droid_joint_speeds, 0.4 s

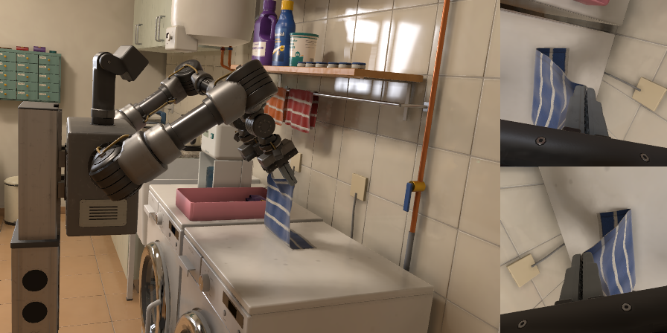R joints 130 13 -112 103 -69 -1 89, 607 -99 1069, 59 0 -81, -81 0 -59, 2. L joints 129 10 -111 102 -69 -1 91, 607 81 1069, 59 0 -81, 81 0 59, 2. Torso joints 636. Base. Camera -55 -1429 1375, 36 92 -18, 93 -35 8

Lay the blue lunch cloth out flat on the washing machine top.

[-0.08, 0.00, 0.02, 0.43, -0.05, -0.11, 0.39, 0.99, -0.10, 0.02, 0.05, 0.42, -0.05, -0.10, 0.39, 1.00, 0.000, 0.000, 0.000, 0.000]
